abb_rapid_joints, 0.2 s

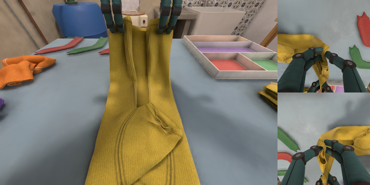R joints 105 41 -92 83 -75 78 61, 502 -69 151, -1 0 -100, -100 0 1, 0, tips 0 -9 144, 12 8 145, -12 8 145. L joints 113 38 -103 81 -66 71 58, 503 57 154, -1 0 -100, 100 0 -1, 4, tips 0 11 144, 12 -10 145, -12 -10 146. Torso joints 483. Base. Head 0 46. Camera 189 0 220, 70 0 -72, 0 -100 0
T_ROB_R: MoveAbsJ [105.1,40.7,-91.9,82.5,-74.6,77.6,60.8], vmax, fine, tool0;
T_ROB_R: g_MoveTo 0.5;
T_ROB_R: Set_thumb [0.0,-9.5,143.8];
T_ROB_R: Set_index [11.5,8.2,145.2];
T_ROB_R: Set_middle [-11.5,8.0,144.9];
T_ROB_L: MoveAbsJ [112.6,37.9,-102.7,81.1,-65.9,71.0,58.2], vmax, fine, tool0;
T_ROB_L: g_MoveTo 4.0;
T_ROB_L: Set_thumb [0.0,10.8,144.1];
T_ROB_L: Set_index [11.5,-10.2,145.5];
T_ROB_L: Set_middle [-11.5,-10.3,145.5];
Set_torso [483.4];
Set_base [0.0,0.0,0.0];
Set_head [-0.1,45.8];

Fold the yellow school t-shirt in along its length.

T_ROB_R: MoveAbsJ [105.1,40.6,-91.9,82.4,-74.6,77.6,60.6], vmax, fine, tool0;
T_ROB_R: g_MoveTo 0.0;
T_ROB_R: Set_thumb [0.0,-3.5,141.1];
T_ROB_R: Set_index [11.5,4.9,144.1];
T_ROB_R: Set_middle [-11.5,4.5,143.7];
T_ROB_L: MoveAbsJ [112.5,37.9,-102.7,81.0,-65.9,71.0,58.2], vmax, fine, tool0;
T_ROB_L: g_MoveTo 0.0;
T_ROB_L: Set_thumb [0.0,3.8,141.1];
T_ROB_L: Set_index [11.5,-5.8,144.1];
T_ROB_L: Set_middle [-11.5,-5.8,144.0];
